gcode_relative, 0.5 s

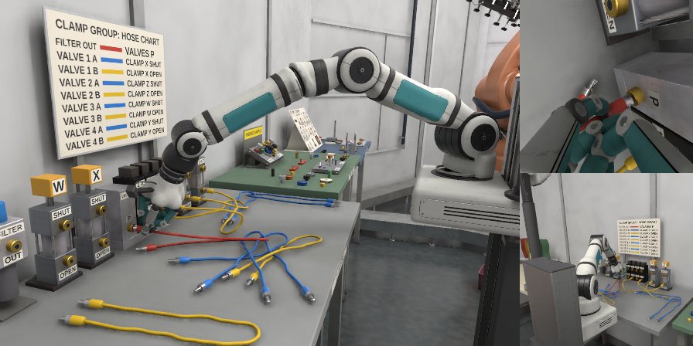R 742 428 56, 47 7 -88, 40 -90 15, 15, tips 0 -9 147, -20 7 93, 16 21 146, -9 8 147, 12 4 124. Base. Camera 123 1132 393, 40 -89 -22, -91 -42 1

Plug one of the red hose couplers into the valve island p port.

G91 G1 X0.1 Y-0.1 Z-0.1 A0.0 B0.0 C0.0 S10.1
M100 (thumb) 0.0 -11.5 8.5
M100 (ring) 7.5 0.9 -1.8
